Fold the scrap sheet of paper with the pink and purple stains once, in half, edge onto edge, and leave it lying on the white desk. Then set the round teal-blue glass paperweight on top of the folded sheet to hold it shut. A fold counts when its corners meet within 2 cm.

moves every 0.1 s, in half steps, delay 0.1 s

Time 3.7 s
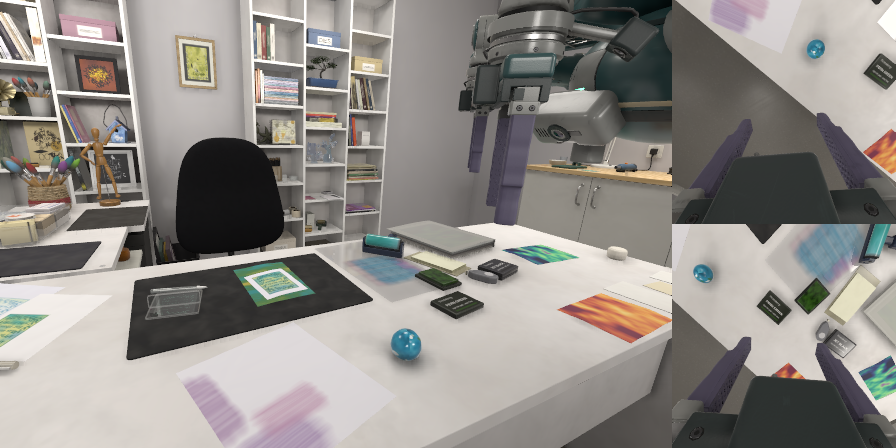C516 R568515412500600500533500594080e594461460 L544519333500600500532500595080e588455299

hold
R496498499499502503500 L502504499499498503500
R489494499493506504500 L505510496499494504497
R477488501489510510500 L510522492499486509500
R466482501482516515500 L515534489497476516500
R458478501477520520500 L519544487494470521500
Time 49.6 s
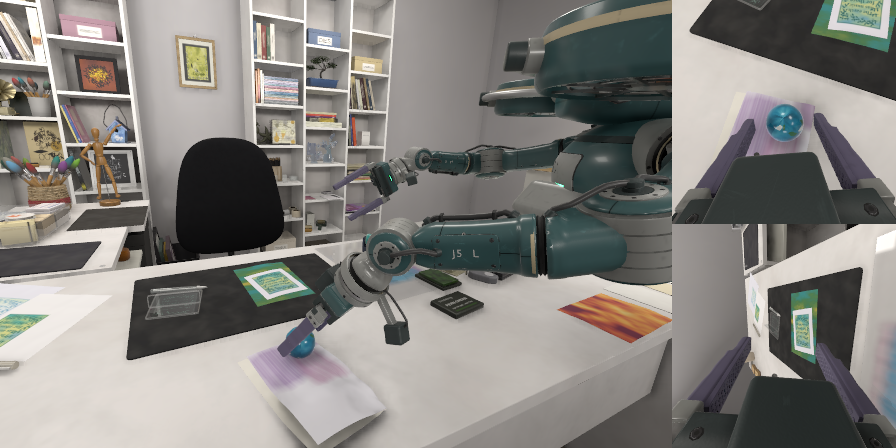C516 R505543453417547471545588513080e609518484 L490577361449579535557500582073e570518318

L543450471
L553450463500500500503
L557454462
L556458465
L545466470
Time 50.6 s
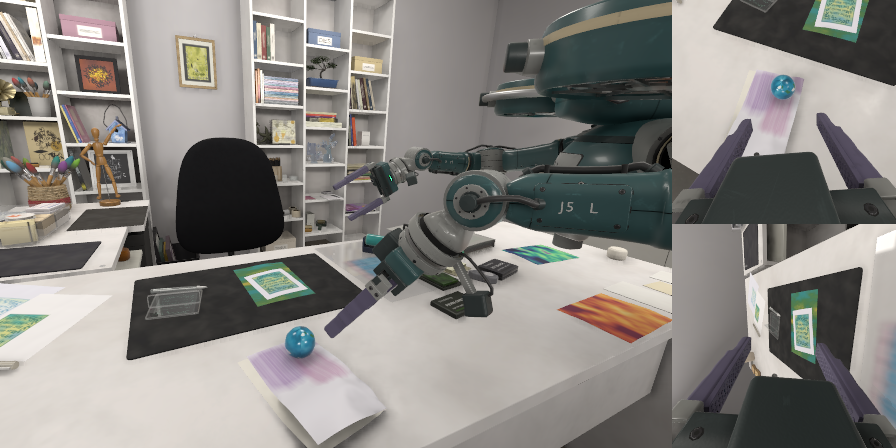C516 R505543454417547471545588513080e609518484 L506562350449579535557500582080e584509301

hold
hold
hold
hold
hold
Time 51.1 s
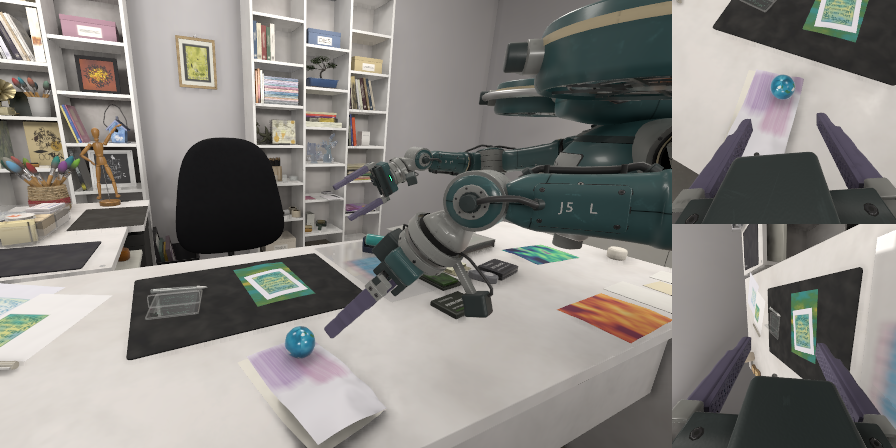C516 R505543453417547471545588513080e609518484 L506562350449579535557500582080e584509301

hold
hold
hold
hold
hold
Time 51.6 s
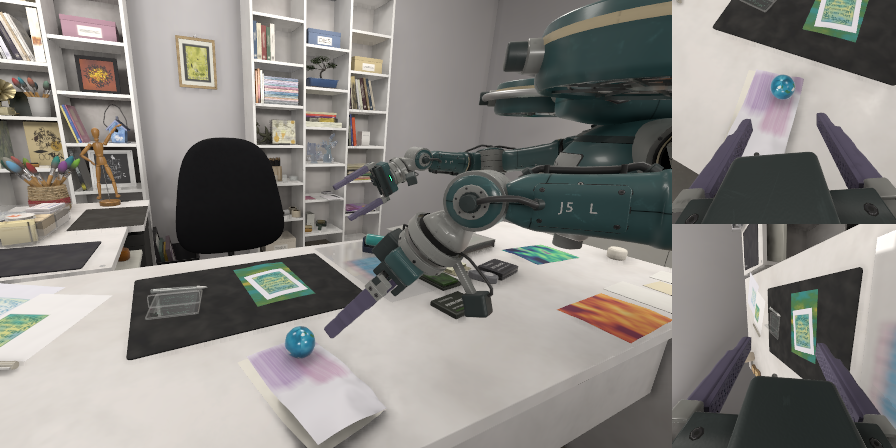C516 R505543453417547471545588513080e609518484 L506562350449579535557500582080e584509301

done
